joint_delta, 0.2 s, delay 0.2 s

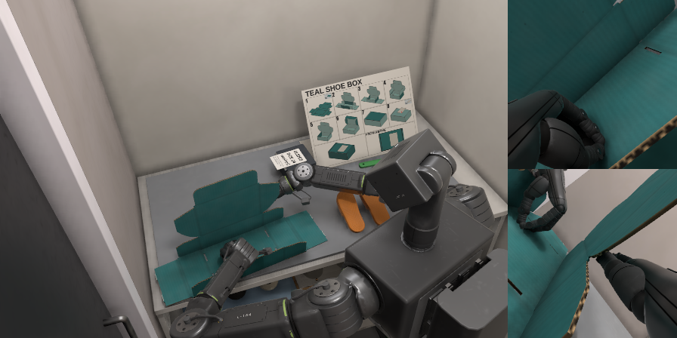R joints 54 16 -58 59 111 -41 -79, 629 36 52, 28 47 -83, 13 84 52, 24, tips 46 87 63, 22 120 81, 4 126 89, -15 122 82, -33 103 72. L joints 63 58 -86 115 33 -55 62, 513 193 26, 6 -1 -100, -98 20 -6, 0, tips 13 -37 102, 18 -45 104, 4 -46 104, -10 -48 103, -23 -50 92. Torso joints 727. Base. Camera -301 579 1203, 64 -38 -67, -57 -81 -9

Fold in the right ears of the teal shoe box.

R517435572336558436385501t501500500i500500499m500503497l500500499 L497497498494497503501501t501502501i500500500m500500500r500500500l500500500 B500500500
